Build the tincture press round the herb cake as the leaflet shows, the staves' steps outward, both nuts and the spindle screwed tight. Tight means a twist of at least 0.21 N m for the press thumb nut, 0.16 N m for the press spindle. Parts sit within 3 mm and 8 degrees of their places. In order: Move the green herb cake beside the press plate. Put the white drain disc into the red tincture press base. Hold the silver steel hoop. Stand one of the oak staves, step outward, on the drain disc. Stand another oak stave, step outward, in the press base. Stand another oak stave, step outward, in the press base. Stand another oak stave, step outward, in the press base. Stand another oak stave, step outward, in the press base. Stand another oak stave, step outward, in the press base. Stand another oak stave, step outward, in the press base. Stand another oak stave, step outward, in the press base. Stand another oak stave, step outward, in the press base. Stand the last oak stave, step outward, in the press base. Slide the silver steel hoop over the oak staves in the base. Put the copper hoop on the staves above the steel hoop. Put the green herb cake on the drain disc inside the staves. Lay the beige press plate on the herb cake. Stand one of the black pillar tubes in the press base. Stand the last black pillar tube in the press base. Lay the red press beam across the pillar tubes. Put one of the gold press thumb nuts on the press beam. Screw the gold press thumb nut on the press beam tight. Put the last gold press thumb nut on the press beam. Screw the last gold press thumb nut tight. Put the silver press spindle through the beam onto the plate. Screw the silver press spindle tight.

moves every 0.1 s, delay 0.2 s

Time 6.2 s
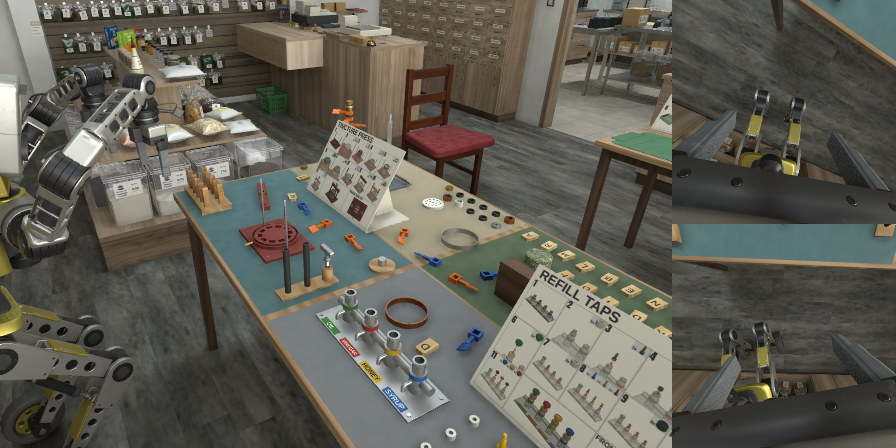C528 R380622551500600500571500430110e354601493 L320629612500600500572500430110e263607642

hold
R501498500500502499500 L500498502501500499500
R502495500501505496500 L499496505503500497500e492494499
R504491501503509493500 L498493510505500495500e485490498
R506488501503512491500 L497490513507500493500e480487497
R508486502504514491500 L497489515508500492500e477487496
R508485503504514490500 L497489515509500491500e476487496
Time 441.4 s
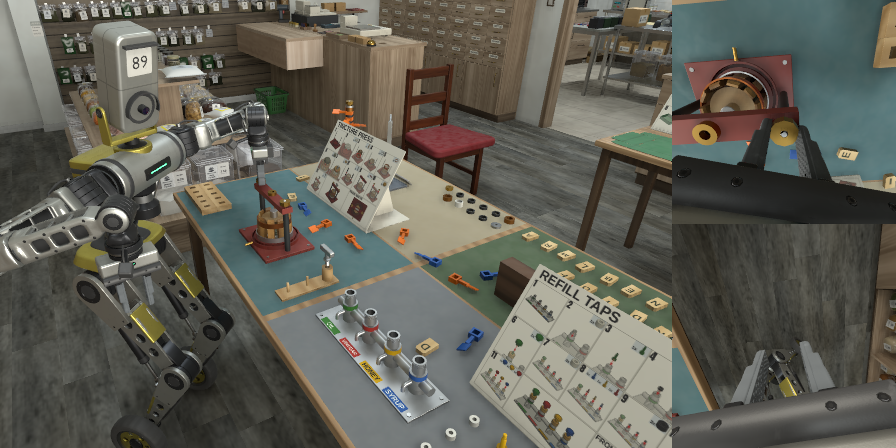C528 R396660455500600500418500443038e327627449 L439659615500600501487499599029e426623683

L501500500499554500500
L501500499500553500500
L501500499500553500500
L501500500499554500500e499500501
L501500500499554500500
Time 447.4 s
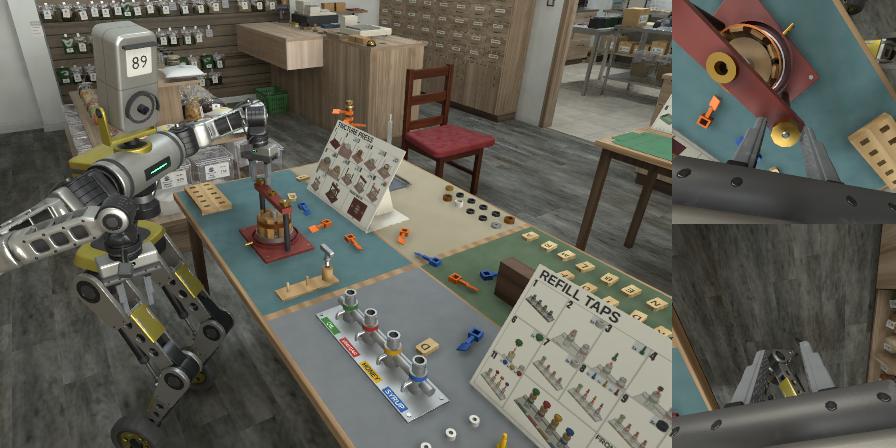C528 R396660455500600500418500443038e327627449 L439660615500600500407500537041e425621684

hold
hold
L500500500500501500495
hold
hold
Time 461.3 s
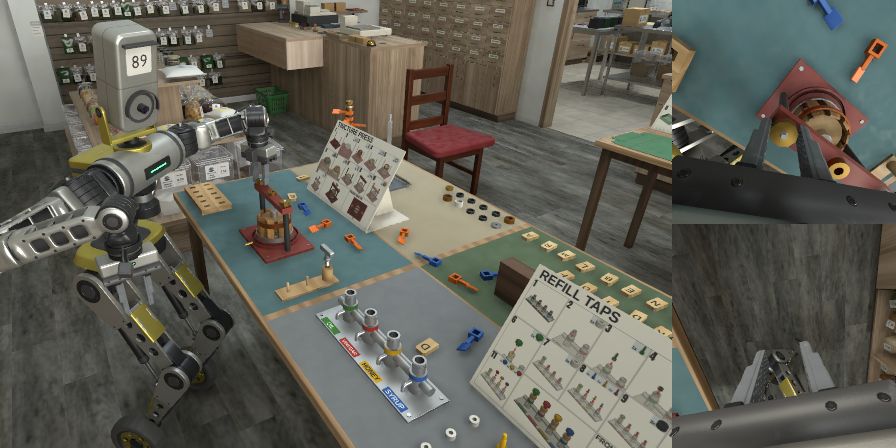C528 R396660455500600500418500443038e327627449 L439660615500600500583500444045e426626683

hold
hold
L500494500500499500500
L500488500500498500500
L501483500500497500500
L502481499500495500500
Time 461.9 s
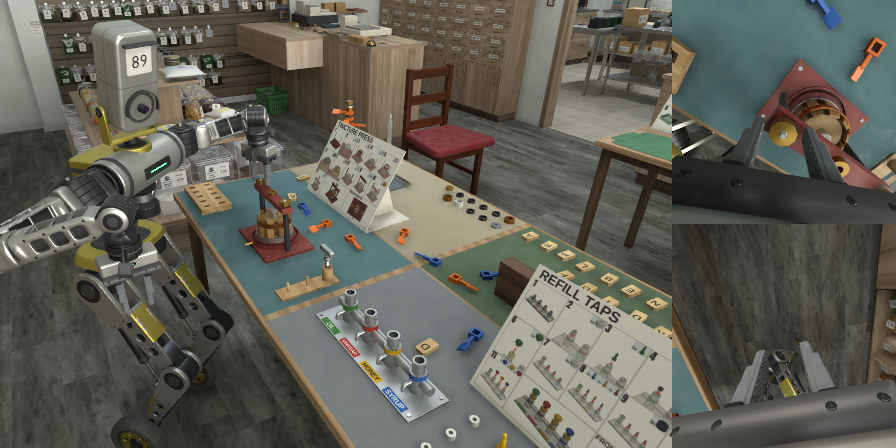C528 R396660455500600500418500443038e327627449 L439659616500600500582500443046e426626683

L506480494500490500500e507487492
L511483487500485500503e510482487
L518489477499483501500e514480481
L524496468499482500493
L527500462499481500500e522489467
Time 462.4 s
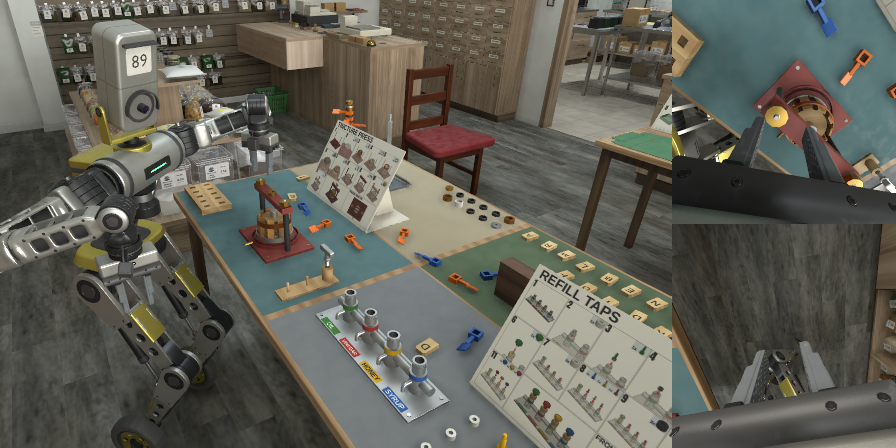C528 R396660455500600499418500443038e327626449 L442649613500600500590500456049e430620679

L528502459498482500500
L529502457498482499500
L529503457498482500496
L529504458498482500500
L529503459498482499500
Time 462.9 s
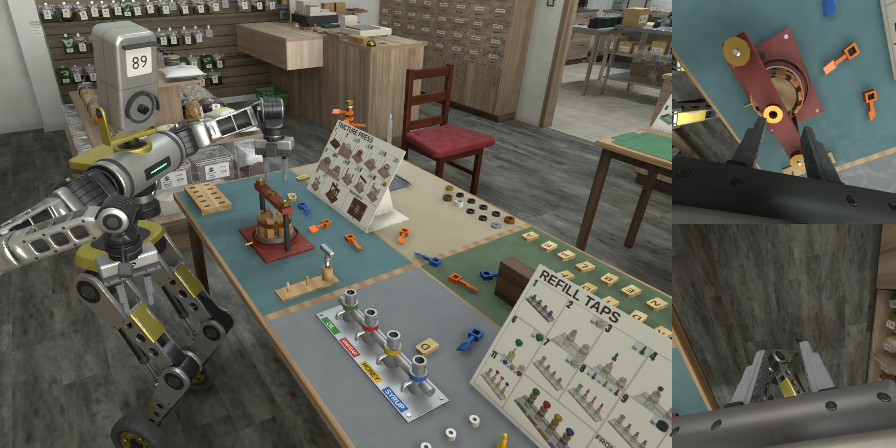C528 R396660455500600500418500443038e327627449 L456648593500600498599500488042e441614662

L528504459498482499500
L527506459498483499500
L527512459497486499500
L527517459497488499503
L528519459497489498500
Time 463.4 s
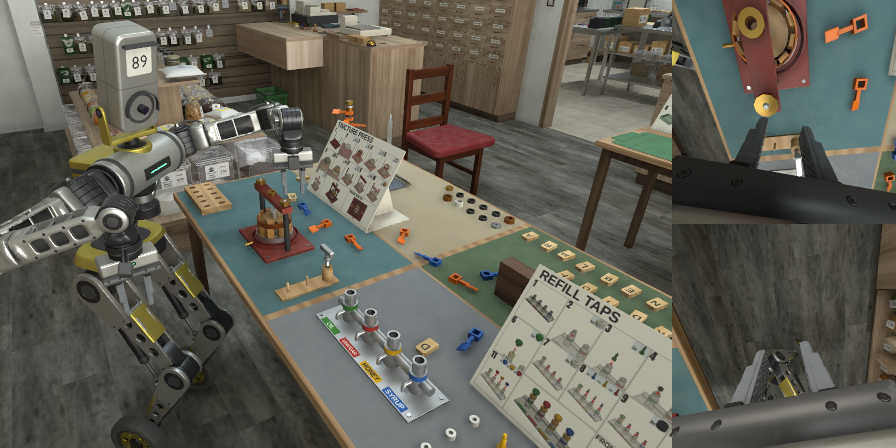C528 R396660455500600499418500443038e327627449 L471650572501600496598500521038e447613640

L528518459497489498495
L528520460497490498500
L527522462497490498500
L520521470497492499500
L514518479498495499500
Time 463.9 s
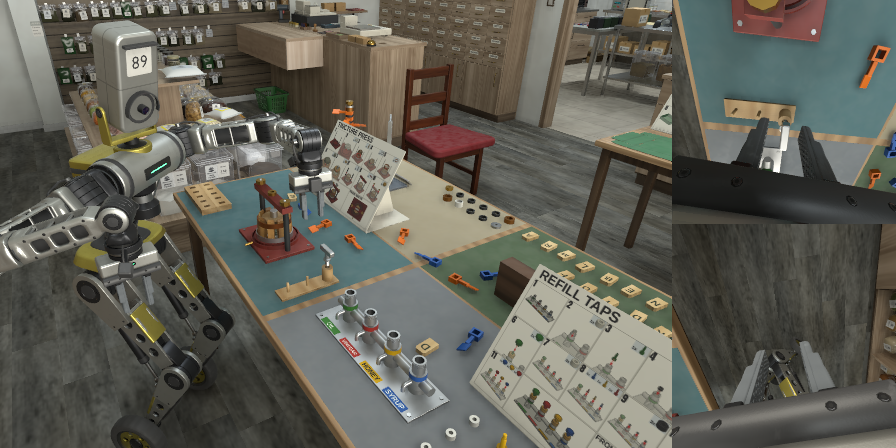C528 R396660455500600499418500443038e327627449 L485659550504600492591500541036e448616617

L510517486499497499500
L507517490500498499500
L505514493
L504509496500499500500
L502504498
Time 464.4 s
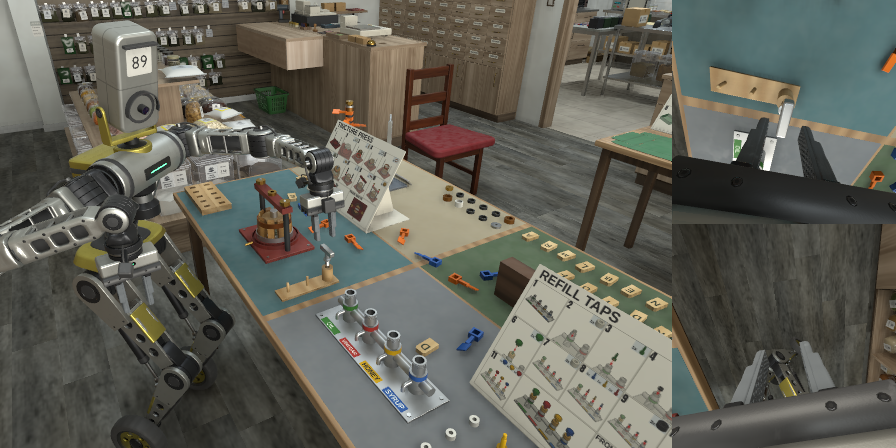C528 R396660455500600500418500443038e327627449 L493669540506599490587500550036e445621601

hold
hold
hold
L501504499499500500503
L501507499499500500495
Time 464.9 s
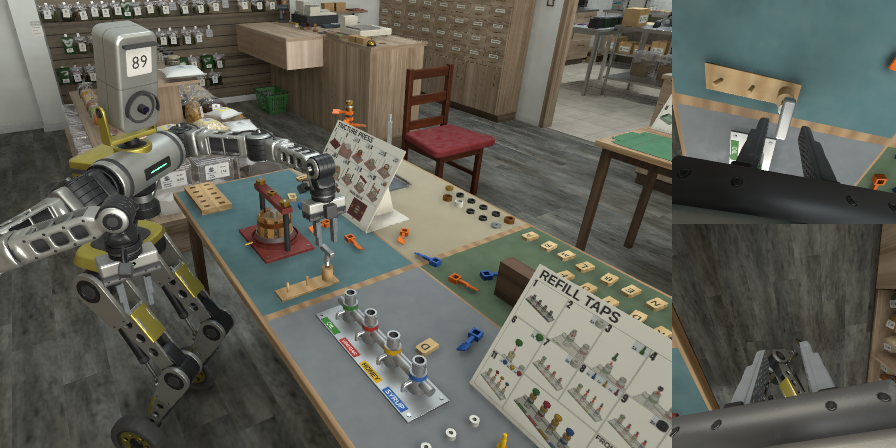C528 R396660455500600500418500443038e327627449 L494671539506599490586500550036e444623599

L501511499500500500500
L502513499500500500496
L502513499
L501511499
L500509499
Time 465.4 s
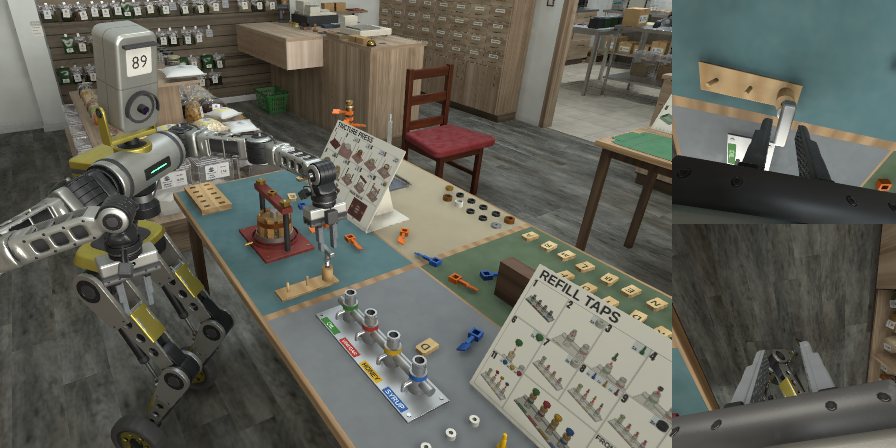C528 R396660455500600500418500443038e327627449 L494676538506599489586500551028e444625598

L500507499500500500497
L500505500
L500504500
hold
hold
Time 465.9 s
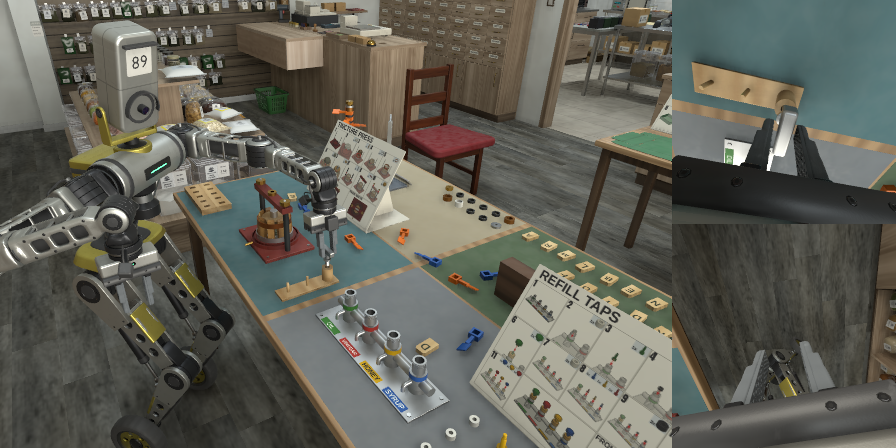C528 R396660455500600500418500443038e327627449 L494680538506599489586500550025e443627598

hold
L500500500500500500474
hold
hold
hold
hold
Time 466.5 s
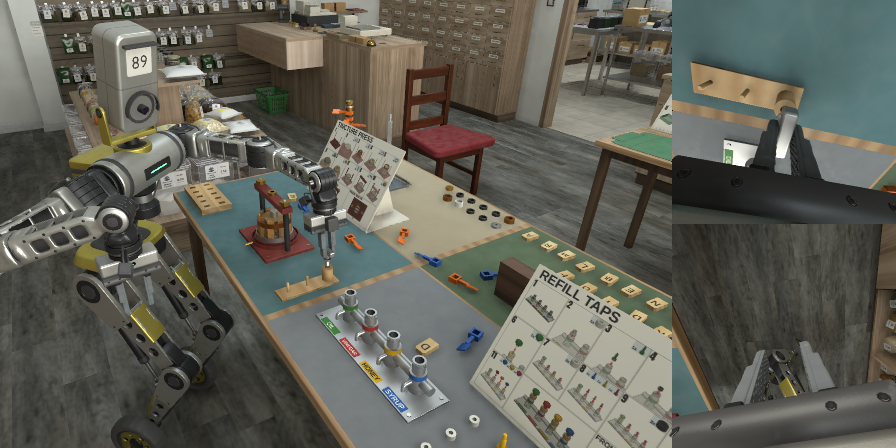C528 R396660455500600500418500443038e327627449 L495681538506599489586500550015e444627598

hold
L500498500
L499496501
L499492501
L500490501
L500488500
L500487501
L500485500
